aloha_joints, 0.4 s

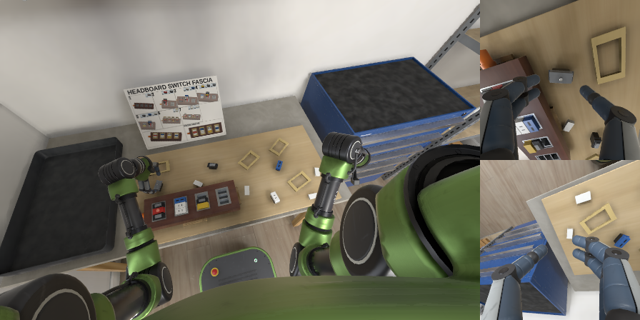R joints 29 -7 139 -44 -101 -122, 338 -463 201, 16 -19 -97, 25 96 -14, 38, tips 0 -28 145, 12 27 146, -12 27 146. L joints 10 1 111 20 -78 151, 519 255 84, 0 -1 -100, 93 -37 0, 61, tips 0 40 146, 12 -39 147, -12 -39 147. Torso joints 663. Base. Head -14 59. Camera 99 -16 833, 50 -12 -86, -24 -97 0
[0.167, 0.023, 1.944, 0.358, -1.360, 2.632, 0.49, 0.000, 0.040, 0.146, 0.012, -0.039, 0.147, -0.012, -0.039, 0.147, 0.508, -0.121, 2.420, -0.767, -1.756, -2.126, 0.30, 0.000, -0.028, 0.145, 0.012, 0.027, 0.146, -0.012, 0.027, 0.146, 0.663, 0.000, 0.000, 0.000, -0.243, 1.029]

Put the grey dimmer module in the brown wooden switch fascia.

[0.163, 0.018, 1.918, 0.335, -1.321, 2.647, 0.49, 0.000, 0.040, 0.146, 0.012, -0.039, 0.147, -0.012, -0.038, 0.147, 0.508, -0.121, 2.419, -0.767, -1.756, -2.126, 0.30, 0.000, -0.028, 0.145, 0.012, 0.027, 0.146, -0.012, 0.027, 0.146, 0.663, 0.000, 0.000, 0.000, -0.240, 1.029]
